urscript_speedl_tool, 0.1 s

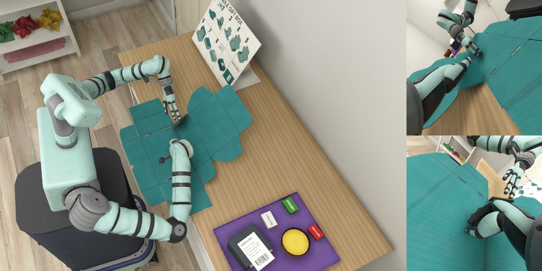R -115 1347 765, -6 100 -1, -20 0 98, 7, tips 13 30 104, 18 50 106, 3 50 105. L -136 1306 972, 4 100 -9, -42 10 90, 24, tips 47 -87 62, 22 -117 85, 4 -129 85. Base. Camera 2202, 1 84 54, 100 -1 0

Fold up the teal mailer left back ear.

speedl(in_tool([0.000, 0.000, 0.000, 0.00, 0.00, 0.00]), a=5) # right
rq_move(210) # right
set_thumb([-0.007, -0.014, -0.002]) # right
set_index([0.000, 0.000, 0.000]) # right
set_middle([0.000, 0.000, 0.000]) # right
speedl(in_tool([-0.068, -0.077, 0.027, -0.68, -0.01, -0.01]), a=5) # left
rq_move(180) # left
set_thumb([0.000, 0.000, 0.000]) # left
set_index([0.000, 0.000, 0.000]) # left
set_middle([0.000, 0.000, 0.000]) # left
set_base([0.000, 0.000, 0.00])
